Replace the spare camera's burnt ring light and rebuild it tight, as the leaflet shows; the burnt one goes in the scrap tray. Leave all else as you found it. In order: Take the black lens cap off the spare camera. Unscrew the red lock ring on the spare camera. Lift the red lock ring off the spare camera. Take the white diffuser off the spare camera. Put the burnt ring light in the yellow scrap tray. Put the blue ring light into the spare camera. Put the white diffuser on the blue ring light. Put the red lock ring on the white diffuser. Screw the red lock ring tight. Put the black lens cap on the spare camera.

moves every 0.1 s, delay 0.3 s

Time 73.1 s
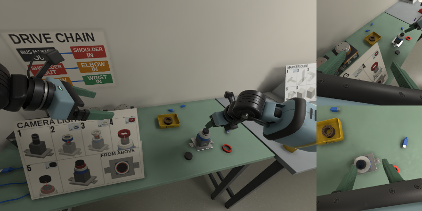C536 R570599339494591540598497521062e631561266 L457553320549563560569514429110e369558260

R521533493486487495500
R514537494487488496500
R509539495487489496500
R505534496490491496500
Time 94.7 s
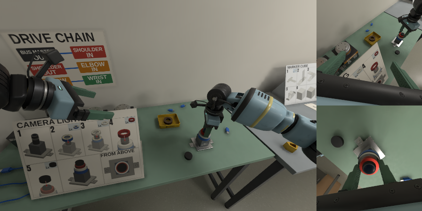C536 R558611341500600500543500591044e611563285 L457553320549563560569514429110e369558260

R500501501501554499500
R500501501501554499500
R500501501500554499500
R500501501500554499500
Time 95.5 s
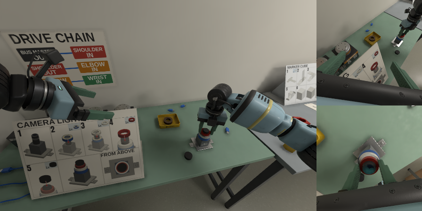C536 R558611341499600500589501455044e610567285 L457553320549563560569514429110e369558260

R500501500500554499500e498502501
R500501500500554499500
R500501500499554499500
R500501500499550500510
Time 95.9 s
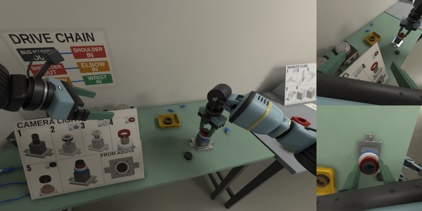C536 R558611341500600501531501405044e610569284 L457553320549563560569514429110e369558260

R500501500500532500509
R501501500500513500500
hold
hold
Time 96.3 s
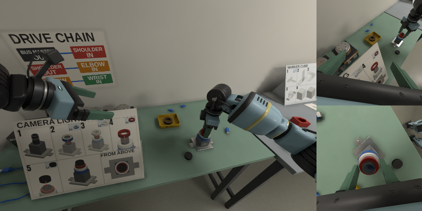C536 R558612341500600501465500406053e609571284 L457553320549563560569514429110e369558260

hold
R500500500500477500500
R500500500500455500500
R500499500500447500500
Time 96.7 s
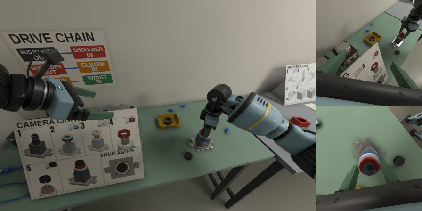C536 R558612341500600500463500407053e609571284 L457553320549563560569514429110e369558260

R499499500499446500500
R499500500499446500500
R500501501500446500500
R501500500500446501500
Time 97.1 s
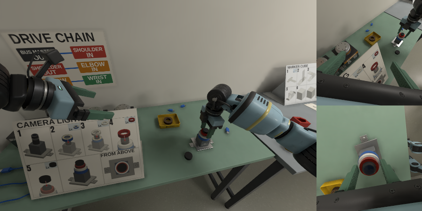C536 R558612341500600500533500406053e609569285 L457553320549563560569514429110e369558260

R500499500500446501500
R500500500500446500500
R500500500500446500500
R500500500500446500500
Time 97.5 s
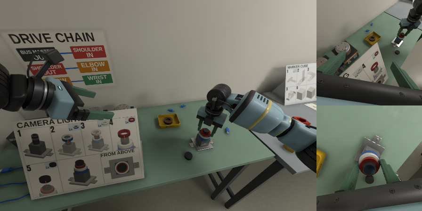C536 R558612341500600500591500458053e610567285 L457553320549563560569514429110e369558260

R500500500500447500500
R500500500500446501500
R500500500500446501500
R500500500500446500500
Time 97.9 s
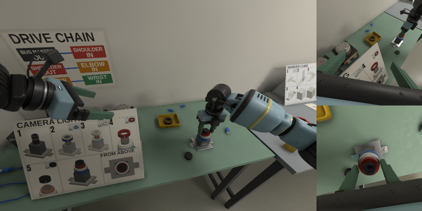C536 R558612341500600500593500536053e611565285 L457553320549563560569514429110e369558260

R500499500500447500500
R500500500499447500500
R500500500499446500500
R500500500500446500500
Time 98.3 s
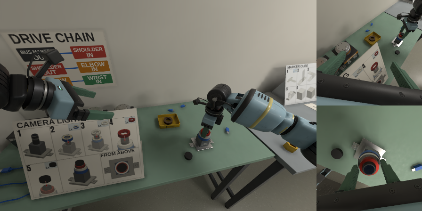C536 R558612341500600500549500587053e611564285 L457553320549563560569514429110e369558260

R500500500500446501500
R500500500500446500500
R500500500500446500500
R500500500499446500500
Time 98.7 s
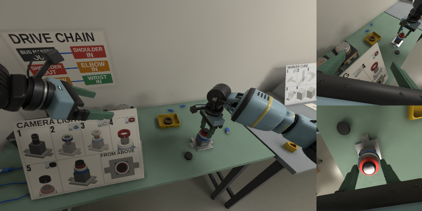C536 R558612341500600500462500593053e611562285 L457553320549563560569514429110e370558260

R500500500499446500500e501493501
R500500501500446500500
R500500500500446500500
R500499500500446501500
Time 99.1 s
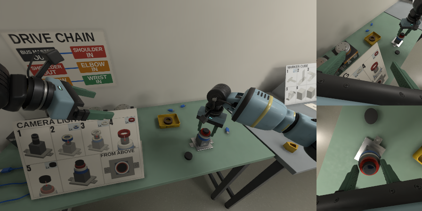C536 R558612341500600500407500538053e612560286 L457553320549563560569514429110e369558260

R500500500499450500500
R500500500500468500500
R500500500500488500500
hold
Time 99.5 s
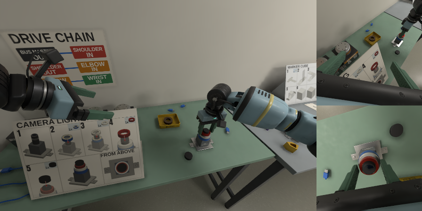C536 R558611341500600500408500462053e612558286 L457553320549563560569514429110e369558260

R500500500500501500479
hold
R500500500500500500500
hold
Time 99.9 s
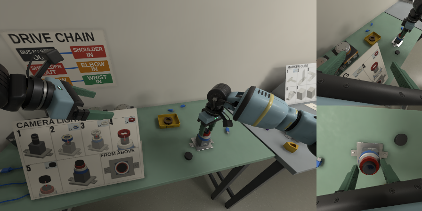C536 R558611341500600500412500452052e612558286 L457553320549563560569514429110e369558260

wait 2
R500500500500521500500
R500500500500542500500
R500500500500551500500
R500500500500552500500
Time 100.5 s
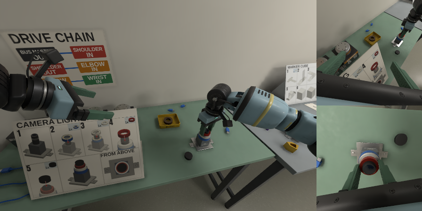C536 R558611341500600500412500452043e612558286 L457553320549563560569514429110e370558260

R500500500500552500500
R500500500500552499500
R500500500500551499500
R500501500500551499500
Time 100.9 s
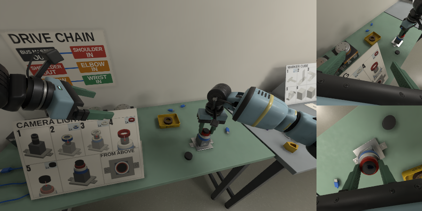C536 R558611341500600500404500528043e612560285 L457553320549563560569514429110e369558260

R500501500500551499500
R500501500500552499500e499500500
R500501500500551500500
R500501500500551500500
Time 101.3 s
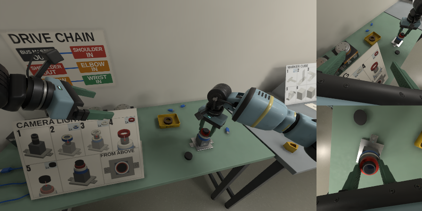C536 R558612341500600500449500586043e612562285 L457553320549563560569514429110e369558260

R500501500500551500500
R499501500500552499500
R499501500500551499500
R500501500500551500500
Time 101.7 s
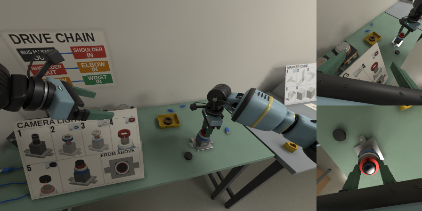C536 R558612341500600500523500597043e611563285 L457553320549563560569514429110e369558260

R500501501501551500500
R500501501501551499500
R500501501500551499500
R500501501500549499500
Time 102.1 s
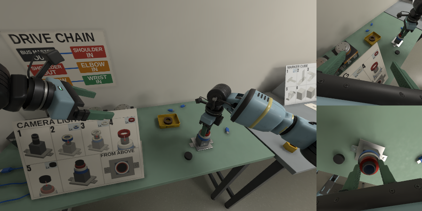C536 R558612341499600500584501555043e611565285 L457553320549563560569514429110e369558260

R500501501500540499500
R500501501500528499500
R500501501500523499500
R500501501500522499500
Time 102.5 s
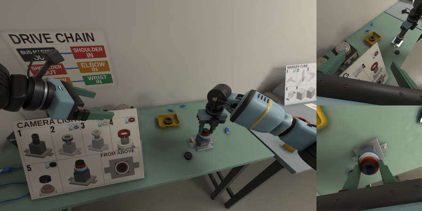C536 R558612341499600500599501486043e610567285 L457553320549563560569514429110e369558260

R500501501500522499500
R500501501500522499500
R500501501500522499500
R500501500500522499500
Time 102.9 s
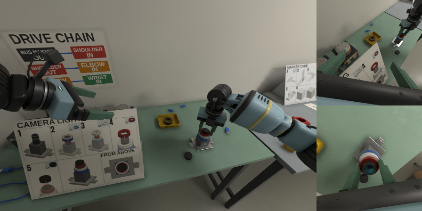C536 R558612341499600500590501456043e610567285 L457553320549563560569514429110e369558260

R500501500500522499500
R500501500500521499500
R500501500500517499500e499498501
R500501500499512499500
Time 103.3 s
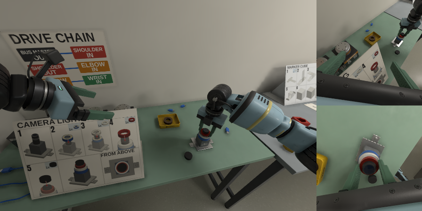C536 R558612341499600501569501427043e610569284 L457553320549563560569514429110e369558260

R500501500499509500500
R500500500500498500500
hold
hold
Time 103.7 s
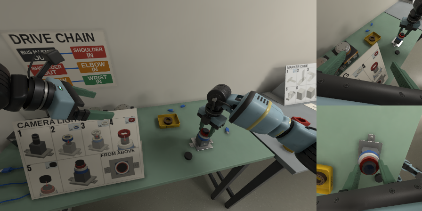C536 R558612342500600501553501415043e610568285 L457553320549563560569514429110e369558260

hold
hold
R500500500500499500516
hold
hold
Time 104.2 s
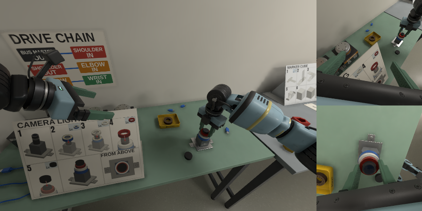C536 R558612341500600501554501416043e610568285 L457553320549563560569514429110e369558260

hold
R500498500
R500490500
R500482500501498500500
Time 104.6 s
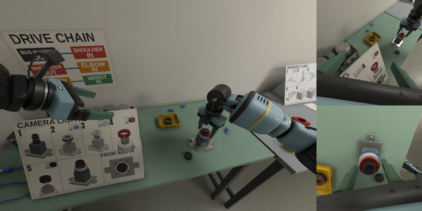C536 R558612341500600501554501416059e610568285 L457553320549563560569514429110e369558260

R499481500503494499500
R498484499504490498497
R495488496506486497500 L500500500
R492494494507484497500
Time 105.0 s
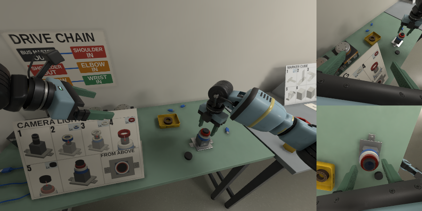C536 R558607341500600502556502417059e610567285 L457553320549563560569514429110e369558260

R490498492508484497500
R489501491508484497500
R487504489507484497500
R486506488507484497500
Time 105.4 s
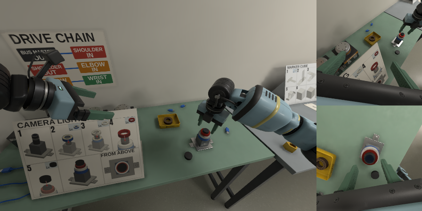C536 R555603339503599513574507434056e612564284 L457553320549563560569514429110e369558260

R485508488508483497500
R485509488508483497500
R484510487507483497500
R485511488507484497500
